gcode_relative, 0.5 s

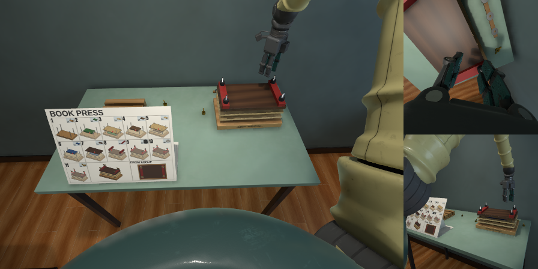R 785 -491 230, 0 0 -100, 56 -83 0, 44. Head -14 52. Camera 123 -20 723, 60 -15 -78, -25 -97 0

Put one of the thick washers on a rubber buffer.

G91 G1 X58.7 Y-4.0 Z-18.1 A0.0 B0.2 C19.1 S43.8
